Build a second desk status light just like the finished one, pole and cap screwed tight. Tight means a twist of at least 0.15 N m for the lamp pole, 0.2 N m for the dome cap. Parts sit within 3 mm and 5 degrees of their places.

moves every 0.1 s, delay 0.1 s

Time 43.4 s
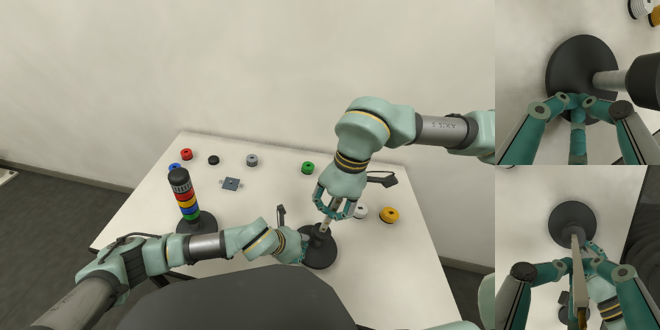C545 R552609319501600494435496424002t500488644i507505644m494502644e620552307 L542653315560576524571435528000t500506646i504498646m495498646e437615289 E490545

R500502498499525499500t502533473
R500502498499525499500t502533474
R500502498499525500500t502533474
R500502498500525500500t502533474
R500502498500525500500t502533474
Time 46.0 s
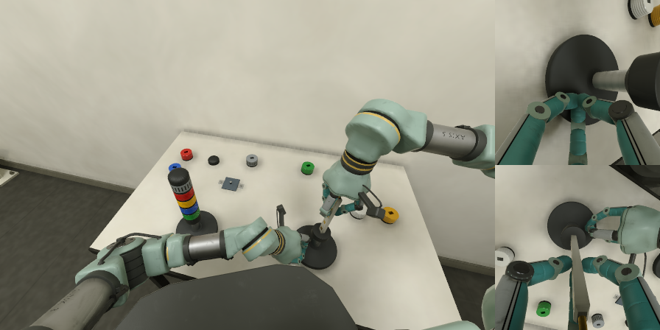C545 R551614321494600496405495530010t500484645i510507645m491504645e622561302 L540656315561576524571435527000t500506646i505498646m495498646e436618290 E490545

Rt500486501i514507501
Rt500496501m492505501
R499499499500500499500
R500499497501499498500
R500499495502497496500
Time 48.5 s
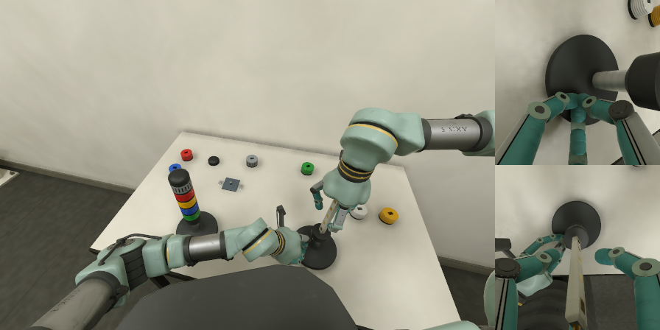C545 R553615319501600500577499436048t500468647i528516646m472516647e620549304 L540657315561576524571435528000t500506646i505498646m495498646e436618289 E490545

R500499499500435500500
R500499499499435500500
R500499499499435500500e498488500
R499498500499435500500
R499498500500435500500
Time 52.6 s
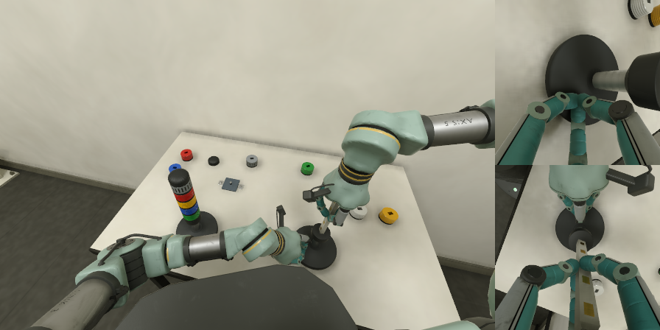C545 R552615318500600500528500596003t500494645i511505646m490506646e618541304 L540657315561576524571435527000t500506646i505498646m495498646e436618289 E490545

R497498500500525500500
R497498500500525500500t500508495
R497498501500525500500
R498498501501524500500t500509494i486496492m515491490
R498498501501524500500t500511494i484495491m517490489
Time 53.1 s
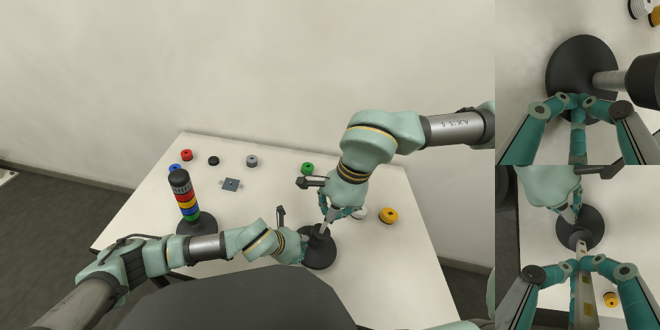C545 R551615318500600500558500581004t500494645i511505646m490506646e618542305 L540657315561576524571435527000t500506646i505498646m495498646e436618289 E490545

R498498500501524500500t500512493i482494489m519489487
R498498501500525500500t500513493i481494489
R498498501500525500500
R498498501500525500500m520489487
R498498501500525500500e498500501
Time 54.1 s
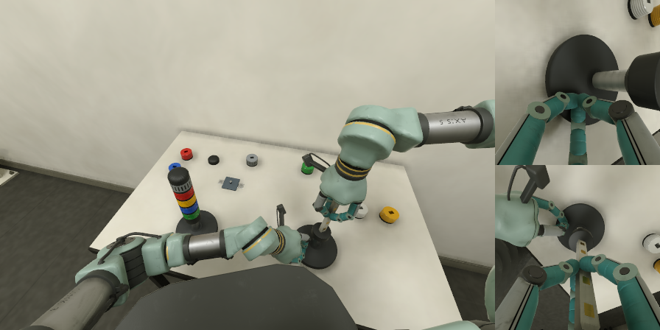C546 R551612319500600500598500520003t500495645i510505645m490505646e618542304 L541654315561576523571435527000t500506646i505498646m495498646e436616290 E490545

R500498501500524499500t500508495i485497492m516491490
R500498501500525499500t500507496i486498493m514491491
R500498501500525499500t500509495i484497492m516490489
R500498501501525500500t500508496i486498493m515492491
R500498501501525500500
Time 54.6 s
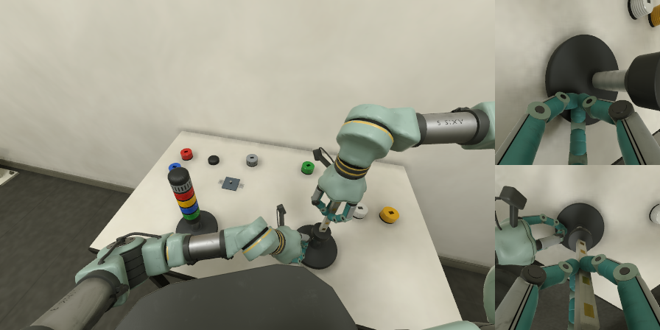C545 R551614320500600499599499484003t500494645i510505646m490505646e618546306 L540656315561576524571435527000t500506646i505498646m495498646e436618290 E490545

R500498500500525500500t500508495i485497492m516492490
R500498500500525500500i486497493
R500498500500524500500i486498493m515492491
R500499500500524500500t500507496
R500499500500524500500
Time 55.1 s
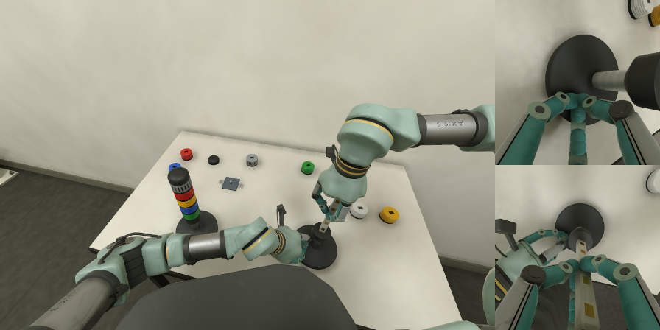C545 R551614320500600500586500449003t500494645i510506646m490505646e619548306 L540656315561576524571435527000t500506646i505498646m495498646e436618290 E490545

R501499500500525500500
R501499500500525500500
R501499500500525500500
R500499500500525500500e498500501
R501499500500525499500
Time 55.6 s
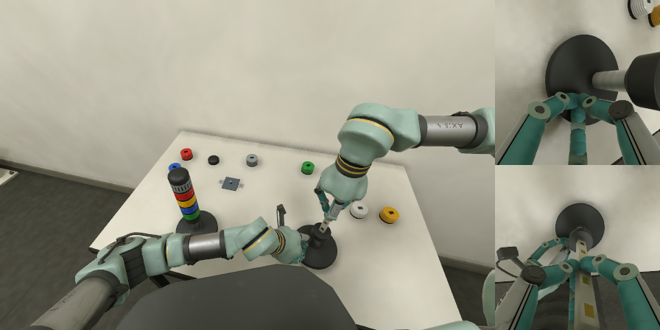C545 R551614321500600500562500422003t500494645i510506646m490505646e619550305 L540656315561576524571435527000t500506646i505498646m495498646e436618290 E490545

R501498500500525499500m516492490
R501499500500525500500
R500499500500525500500
R501499500500525500500
R501499500500524500500
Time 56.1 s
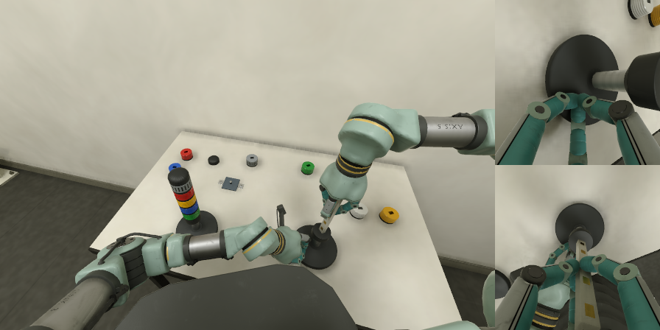C545 R552615321500600499529500404003t500494645i511506646m490505646e620550305 L540656315561576524571435527000t500506646i505498646m495498646e436618290 E490545

R501499500500524500500
R500499499500525500500
R500499499500525500500
R500498499500525500500
R500498499500525500500t500508496i483497491m518491489
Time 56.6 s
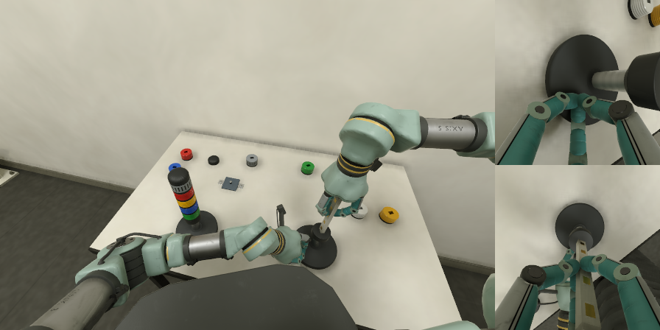C545 R552615321500600499493499400003t500495645i511506646m490505646e620552305 L540656315561576524571435527000t500506646i505498646m495498646e436618290 E490545

R501498499500525500500t500510495i481496490m519490487
R501499498500525500500t500511494i479495488m521489486
R500499498500525500500
R500498498500525499500
R500498498500524499500
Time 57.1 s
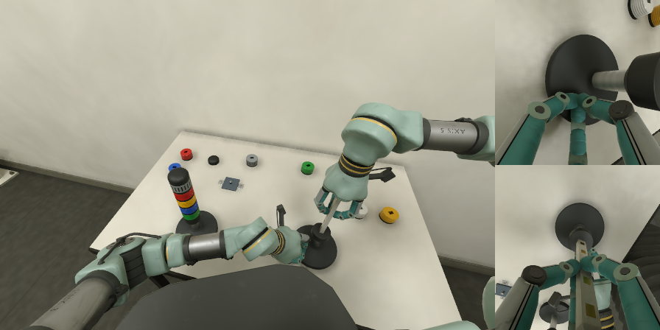C545 R553615321499600499454499411003t500495645i511506646m490505646e621555304 L540656315561576524571435527000t500506646i505498646m495498646e436618290 E490545

R500498498500524500500
R500498498500524500500
R500498498500525500500
R499498498500525500500
R499498498500525500500
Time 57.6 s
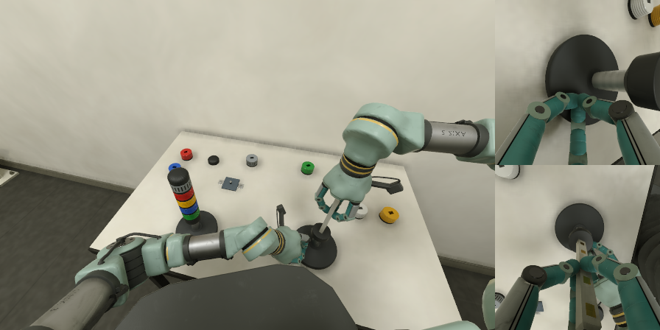C545 R553615320500600499428499431003t500495645i511506646m490505646e621556303 L540656315561576524571435527000t500506646i505498646m495498646e436618290 E490545

R499498497500525500500e500501500
R499499497500525500500
R499499498500525500500
R499499498500524500500m521490485
R499498498500524500500
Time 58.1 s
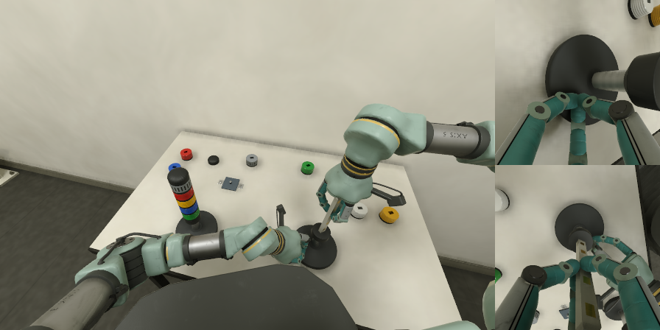C545 R553615320499600499407499462003t500495645i511506646m490505646e621557303 L540656315561576524571435527000t500506646i505498646m495498646e435618290 E490545

R499498498500524500500
R499498498500525500500
R499498498500525500500
R499498498501525500500
R499498498501524500500
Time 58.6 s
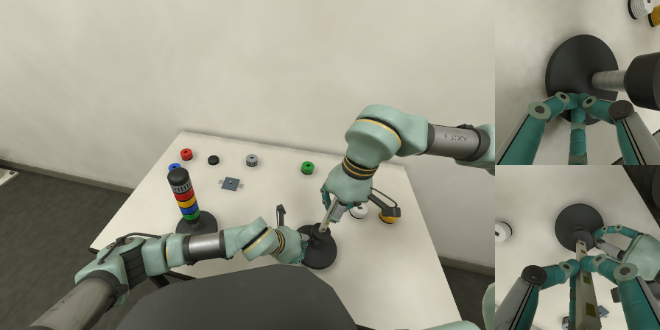C545 R553615319499600499400499498003t500495645i511506646m491505646e622559303 L540656315561576524571435527000t500506646i505498646m495498646e435618290 E490545

R498498499500518500500
R498498499500510500500
hold
hold
hold
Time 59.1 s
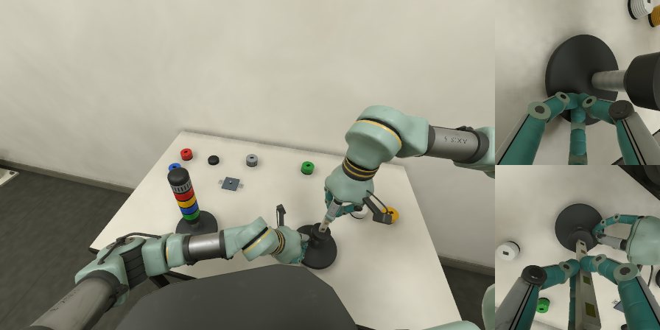C545 R553615319500600500402500522003t500495645i511506646m490505646e621560303 L540656315561576524571435527000t500506646i505498646m495498646e435618290 E490545

Rt500506497i487496494m514494492
Rt500501500i498499499m503499499
Rt500499500i501501500m499501500
Rt500498500i502502500m498501500
Rt500497499i502502499m497502499
Rt500491500i505504500m495504500
Rt500480499i513508500m488508500
R500499499t500479501i516510501m485509501
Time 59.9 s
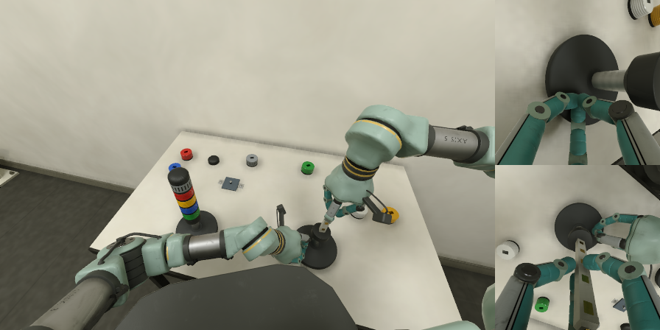C545 R553614319499600500402499521016t500486646i516509646m485508646e622560303 L540656315561576524571435527000t500506646i505498646m495498646e436618290 E490545

Ri510507501m489507501
Ri504503501
hold
Rt500499500
R499499499
R497499499500498500500
R495499500500497500500
R494499500500496499500
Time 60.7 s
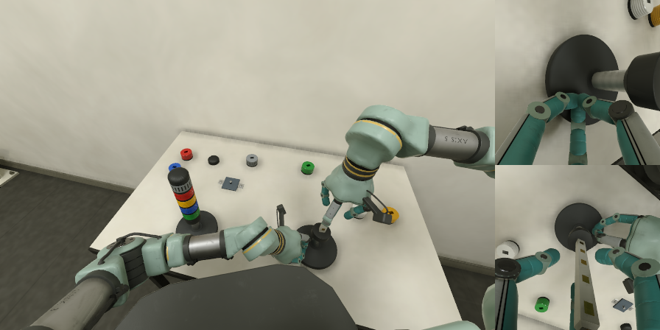C545 R553614319499600500402499521048t500468647i528516647m472516647e622560303 L540656315561576524571435527000t500506646i505498646m495498646e436618290 E490545

R495499500500492499500
R497499499500483499500
R498499499500470500500
R499499499500455500500
R499498499500443500500e500488500 Le501501498
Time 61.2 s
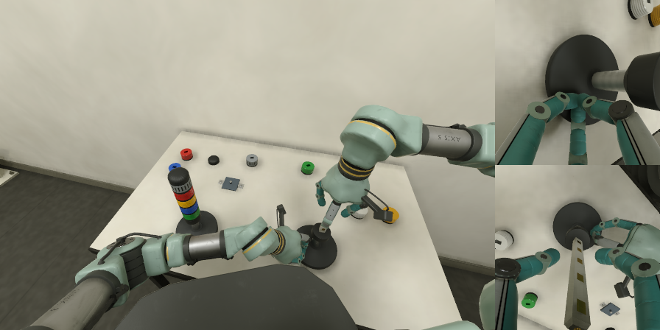C545 R552615319500600500400500502048t500468647i528516647m472516647e620560304 L540656315561576524571435527000t500506646i505498646m495498646e436618290 E490545

R500498499500436500500
R499498499500434500500
R499499499500433500500
R499499499500433500500
R500499500500433500500
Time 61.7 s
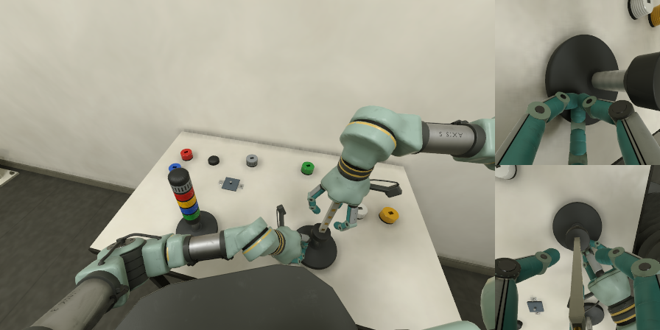C545 R552615319500600500436500423048t500468647i528516647m473516647e620555305 L540656315561576524571435527000t500506646i505498646m495498646e436618289 E490545

R500499499500434500500e500488500
R500499499500434500500
R499498499500434500500
R499499499500433500500
R499499499500433500500
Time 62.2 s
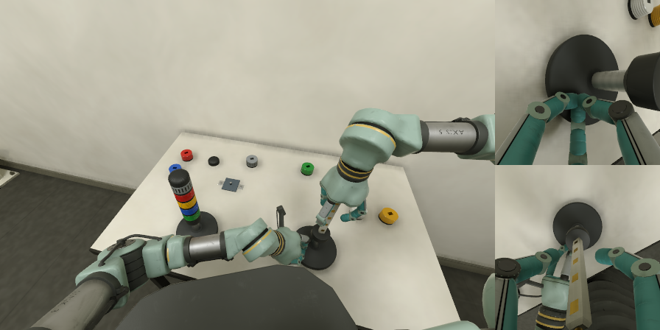C545 R552616319500600500529500404048t500468647i528516647m473516647e620552304 L540657315561576524571435528000t500506646i505498646m495498646e436618289 E490545

R500498499500433500500
R500499499500433500500
R500498499500433500500
R499499499500433500500e499488500
R499498499500434500500
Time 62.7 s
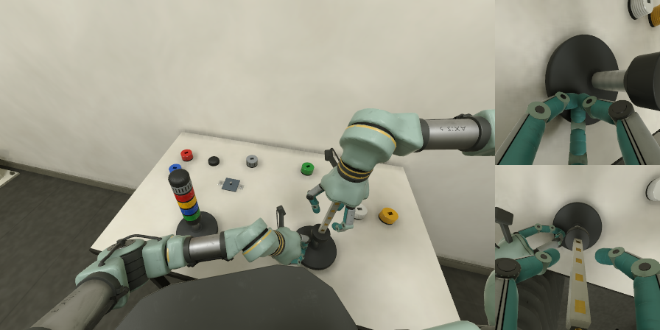C545 R553616320500600500596500472048t500468647i528516647m472516647e620548304 L540657315561576524571435527000t500506646i505498646m495498646e436619289 E490545

R500499499500434500500
R500498499500434500500
R500499499500433500500
R500499499500433500500
R499499499500433500500
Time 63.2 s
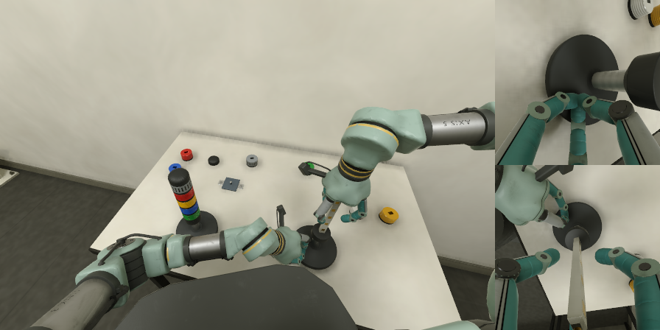C545 R552615320500600500577500564048t500468647i528516647m472516647e619543304 L540656315561576524571435527000t500506646i505498646m495498646e436618289 E490545

R499499499500433500500e497488501
R499499499500437500500
R500499500500448500500
R498499500500461500500
R495498500500475500500
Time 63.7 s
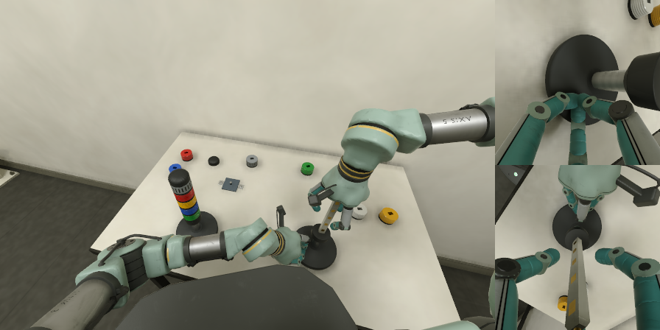C545 R552616320500600500493500600048t500468647i528516647m472516647e618539304 L540657315561576524571435528000t500506646i505498646m495498646e436618289 E490545

R493498500500486500500
R494498500500494500500
R497499500
hold
hold
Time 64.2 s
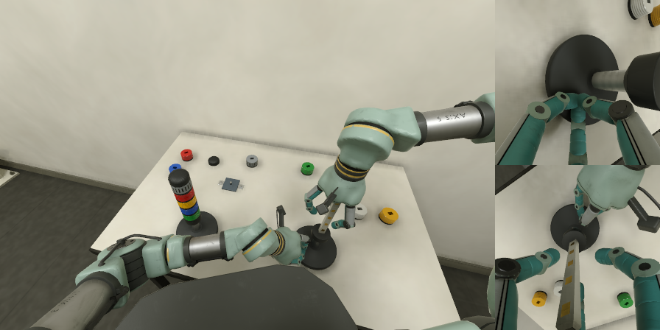C545 R550615320500600500470500595048t500468647i528516647m472516647e617538306 L540657315561576524571435527000t500506646i505498646m495498646e436618289 E490545

R500499499500500499500t500505500i495497500m505497500
R500499498
R500499498t500505500i495497500m505497500
Rt500505500i495497500m505497500
Rt500505500i495497500m505497500
Rt500505500i495497500m505497500
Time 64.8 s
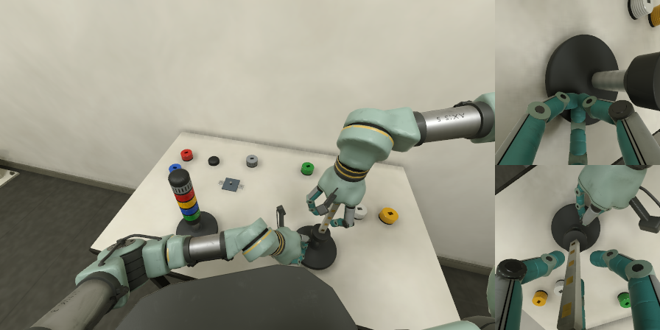C545 R550616320500600500470500595033t500475647i521512647m479512647e617538306 L540657315561576524571435527000t500506646i505498646m495498646e436618289 E490545

Rt500505500i495497500m505497500
Rt500505500i495497500m505497500
Rt500505500i495497500m505497500
Rt500505500i495497500m505497500
Rt500505500i494497499m505497499
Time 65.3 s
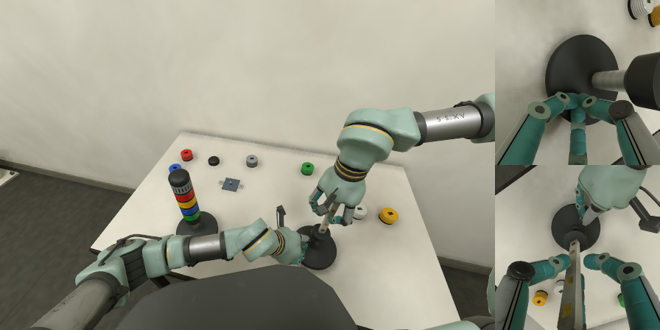C545 R550616320500600500470500595017t500483647i514508647m486508647e617538306 L540657315561576524571435527000t500506646i505498646m495498646e436618289 E490545

Rt500505500i494497499m506497499
Rt500505500i495497499m501499499
R499499499500501500500t500500499i496497500
R499499499500508500500i496497500
R500499500500516500500t500502499i500499500m502498499
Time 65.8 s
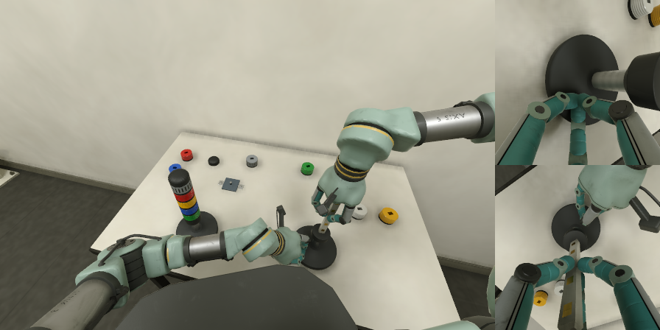C545 R550616320500600500470500595008t500487647i507504647m488508647e616538306 L540657315561576524571435527000t500506646i505498646m495498646e436618289 E490545

R500499500500523500500t500511496i490495493m512493493
R501499500500525500500t500518492i482490486m521488487
R501499501500525500500t500517491i481490485m520487486
R501499501500525500500t500515492i482491488m516486489
R501499501500525500500t500517490i480490485m516484487
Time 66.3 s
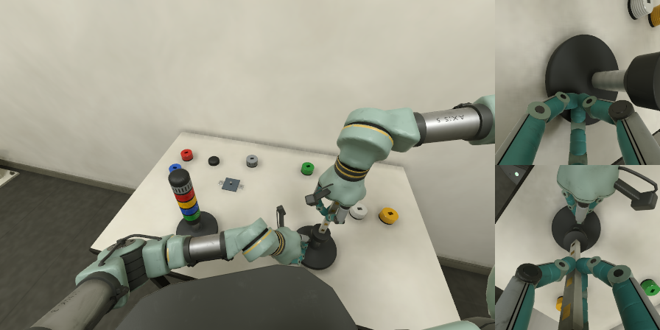C545 R551616320500600499502501600003t500489646i506502646m493508645e617540306 L540657315561576524571435527000t500506646i505498646m495498646e436618289 E490545

R501499501501525500500t500519489i478489483m518483485
R501498501501525500500t500521487i476488481m520481483
R502498501500525500500m519481483
R502498500500525500500
R502498500500525500500
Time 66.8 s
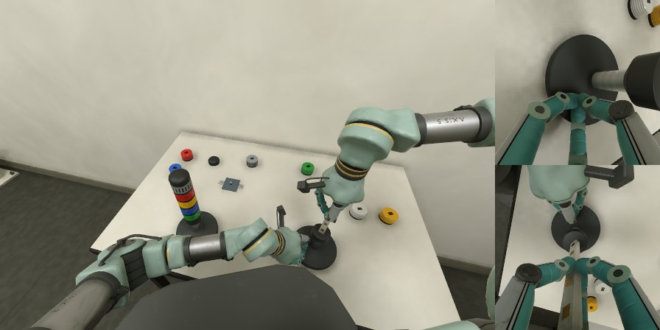C545 R552613321500600499538501592002t500489646i506502645m493508645e619539306 L542654315561576524571435528000t500506646i505498646m495498646e438615289 E490545

R502498500500525499500e500500500
R502498500500525499500t501521487m518480484
R503498499500525499500
R503498499501525500500
R503498499501525500500
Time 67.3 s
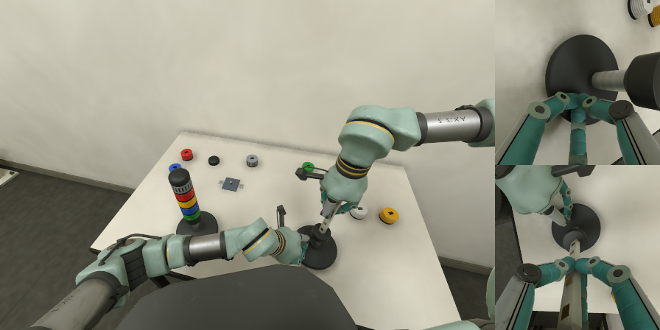C545 R553612322500600499569500572002t500489646i506502645m493508645e620539305 L542654315561576524571435528000t500506646i505498646m495498646e438615289 E490545

R502498498500525500500t501522486i476490482
R502498498500525500500t501522486m517480483
R502498498500525500500
R502498498500525500500
R502498498500525499500t501522486m517479483
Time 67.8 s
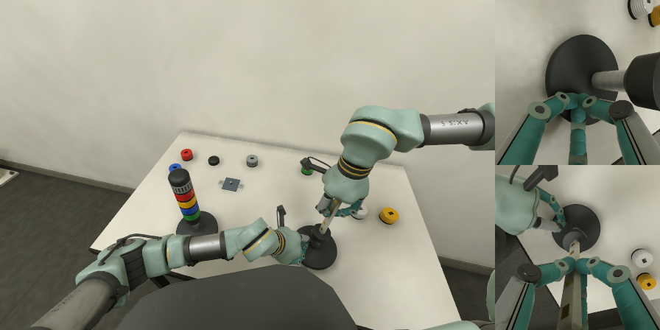C545 R554612321499600500591501542002t500489646i505502645m493508645e621541304 L542654315561576524571435528000t500506646i505498646m495498646e438615289 E490545

R502498498500525499500t501522486m517478484
R502498497500525499500t501522486
R502498497500525500500t501523486i477490483
R502498497500525500500t501523486m517478483
R502498497500525500500t502523486
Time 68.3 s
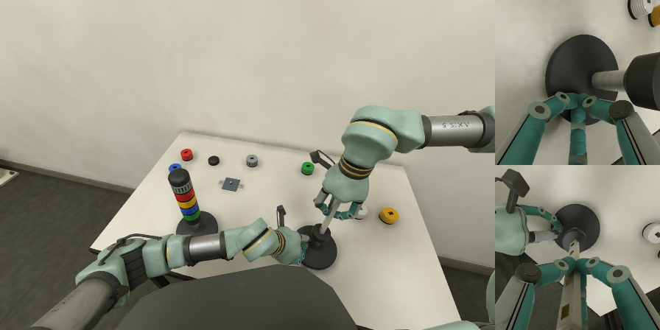C545 R555612321500600500600500506002t500489646i505502645m493507646e622543304 L542654315561576524571435528000t500506646i505498646m495498646e438615289 E490545

R501498496500524500500t502523485e500500499
R501498496500524500500t502523485i478491483 Le500499502
R501498496500525500500t502523485m517478483
R501498496499525500500t502523485m517477483
R501498497499525500500t502523485
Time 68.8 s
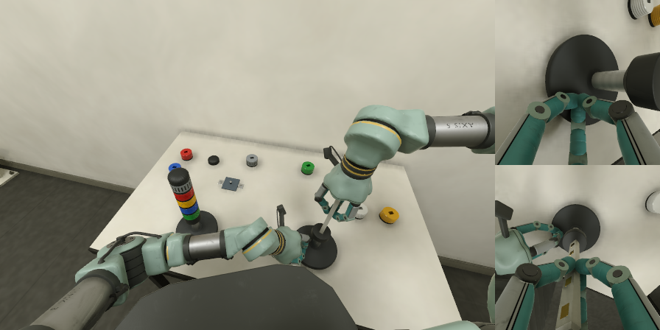C545 R554615321499600500595501470002t500489646i505502645m492507646e621546303 L540656315561576524571435527000t500506646i505498646m495498646e436617290 E490545

R501498496499525500500t502523485i478491484
R501498496500525499500t502523485m516477483
R500498496500525499500t502523485
R500498497500523499500t502524485i479491484
R499498497500516500500t502524485
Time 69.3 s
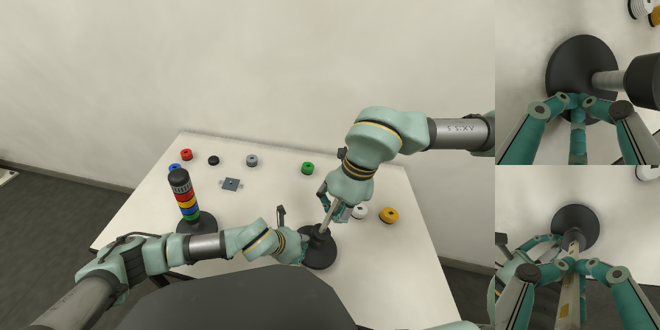C545 R554615320500600500578500437002t500489646i504502645m491506646e621548302 L540656315561576524571435527000t500506646i505498646m495498646e436617290 E490545

Rt502524485i480491485
R499498498500503500500t502524485
R499498498t502524485
Rt502524485
R499498498500501500500t502524484
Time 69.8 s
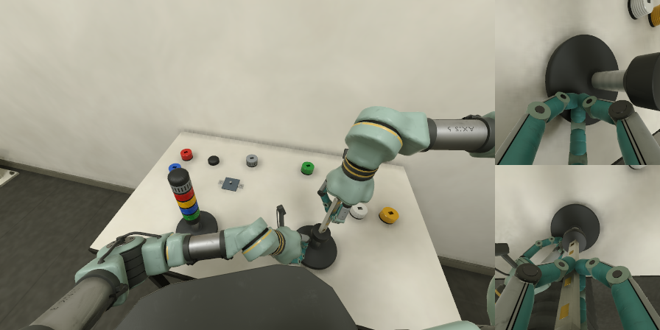C545 R554615320500600500570500428002t500489646i504502645m491506646e622549302 L540656315561576524571435527000t500506646i505498646m495498646e436617290 E490545

R499498497500507500500t502524484m517477483
R499498497500515500500t502524485
R499498496500522500500t502524485
R499498496500524500500t502524484i480491486
R499498496500525500500t502524484
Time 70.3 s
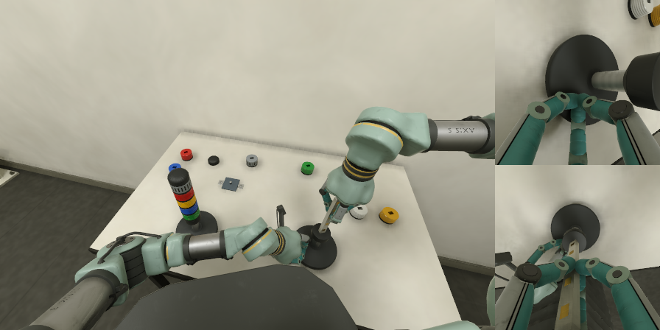C545 R554615319499600500553500415002t500489646i504502645m491506646e622550302 L540656315561576524571435527000t500506646i505498646m495498646e435617290 E490545

R499497496500525500500t502524484i481491486
R498498496500525500500t502524484
R498498496500525500500t502524484
R498498497500524500500t502524484
R498498497500524500500t502524484m516477483
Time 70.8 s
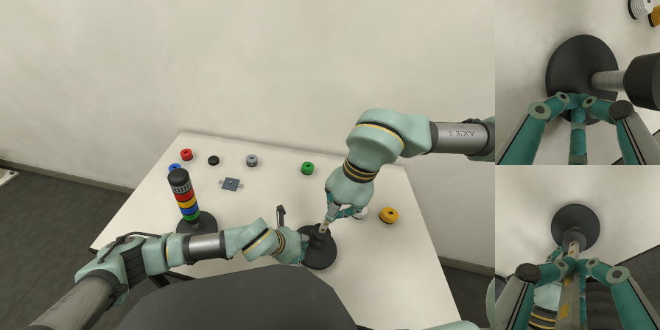C545 R554615318500600500522500402002t500489646i504502645m491506646e622551302 L540656315561576524571435527000t500506646i505498646m495498646e435617290 E490545

R498498497500525500500t502524484
R497498497500525500500t502524484
R498498498500525500500t502524484
R498498498500524500500t502524484
R498498498500525500500t502525484m516476483e497500502
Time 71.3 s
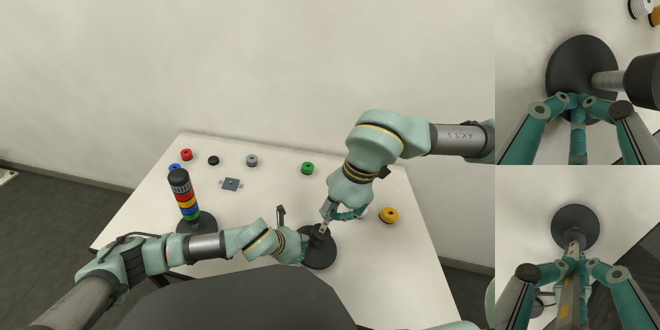C545 R554615318500600500485500401002t500489646i504502645m491506646e622553302 L540656315561576524571435527000t500506646i505498646m495498646e435617290 E490545

R497498498500525500500t502524484i482492487
R497498498500525500500t502524484
R497498498500524500500t502525484
R497498499500525500500t502525483
R498498499500525500500t502525483
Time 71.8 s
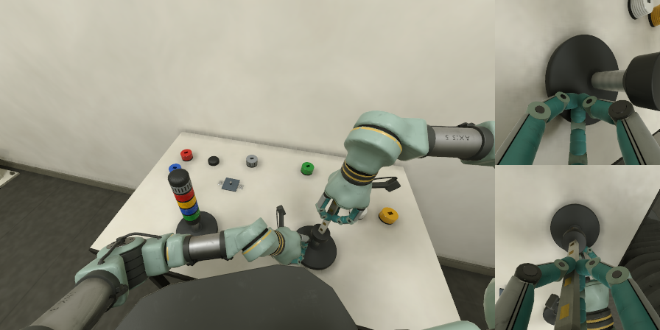C545 R553616317500600500451500413002t500489646i504503645m491506646e621555303 L540657315561576524571435527000t500506646i505498646m495498646e435618290 E490545

R497498499500525500500t502525483
R497498499500524500500t502525483
R497498499500525500500t502525484
R498498499500525500500t502525484i483491488
R498498499500525499500t502525483
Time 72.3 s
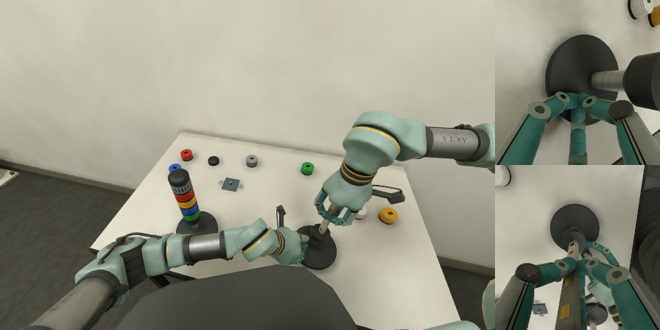C545 R552616317500600500422500437002t500489646i503503645m490506646e621557303 L540657315561576524571435527000t500506646i505498646m495498646e435618290 E490545

R498498500500524499500t502525483
R498498500500525499500t502525483
R498498500501525500500t502525483
R498498500501525500500t502525483
R498498501500525500500t502525483i484491488
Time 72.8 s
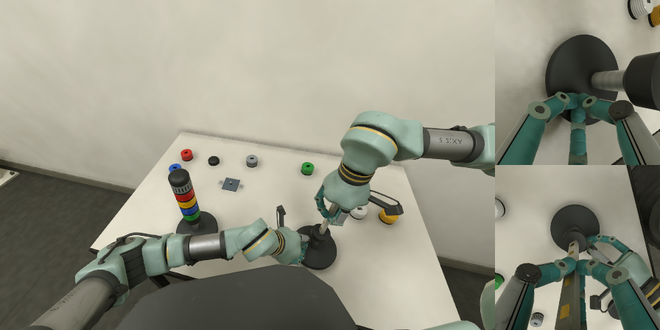C545 R552616317500600500405500470002t500490646i503503645m490506646e620559304 L540657315561576524571435527000t500506646i505498646m495498646e436618290 E490545

R498498501500525500500t502525483e499501502
R499498501500525500500t502525483
R499498501501525500500t502525483
R499497501500525500500t502525483
R499498501500525500500t502525483
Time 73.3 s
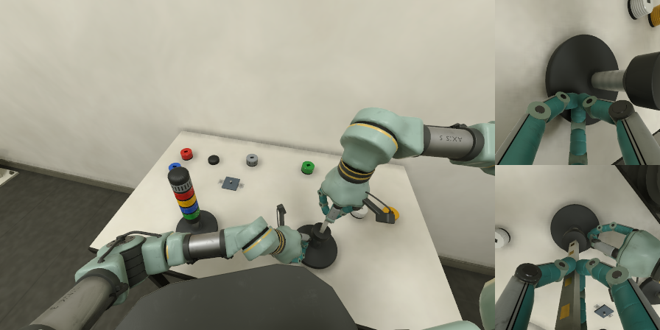C546 R551613317500600500400500507002t500490646i504503645m490506646e620557303 L541654315561576523571435527000t500506646i505498646m495498646e436615291 E490545

R499498500500523500500t502525483
R499498500500517500500t502525483
Rt502525483
Rt502525483i484491489
Rt502525483
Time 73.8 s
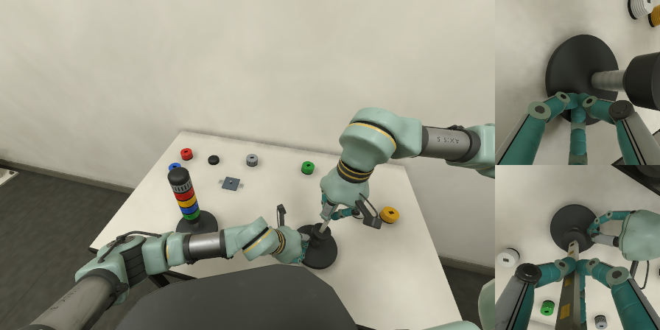C545 R550615318500600500405500532002t500490646i504503645m490506646e620560305 L540656315561576524571435527000t500506646i505498646m495498646e436617290 E490545

Rt502525483i485491489
Rt501519488i488493492m516484487
Rt500507497i496498498m505494497
Rt500499500i501500500m499500500
Rt500498500i502501500m498500500
Rt500497499i502501499m497501499
Rt500496499i503502499m496501499
Rt500487500i514508500m489505500
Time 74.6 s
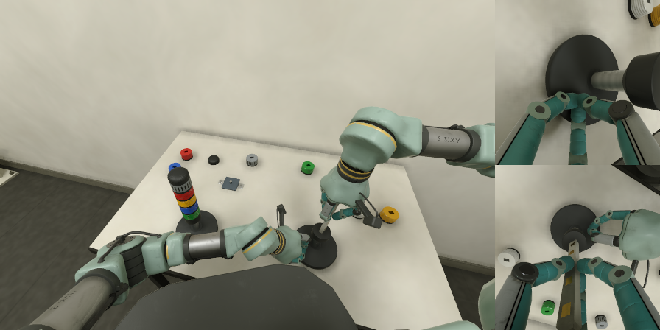C545 R550614318500600500405500532008t500486646i506504646m488509646e620560305 L540656315561576524571435527000t500506646i505498646m495498646e436617290 E490545

Rt500481501i521512501m484508501
Rt500486501i518510501
Rm493504500
hold
Rm499500500
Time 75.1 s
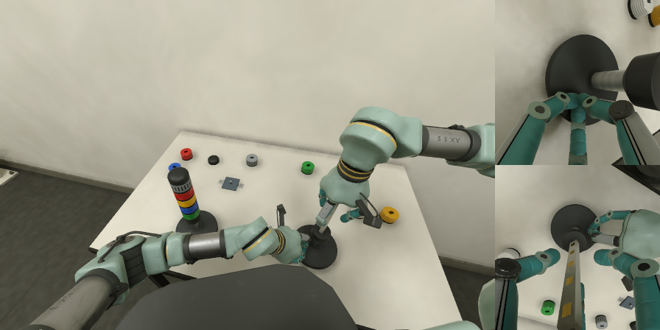C545 R550614318500600500405500531048t500468647i527516646m473516647e619560305 L540656315561576524571435527000t500506646i505498646m495498646e436617290 E490545

R500498499
R501498501500498499500
R502499502500497499500
R503499503501496499500
R503499502501494500500
R503499502501486500500
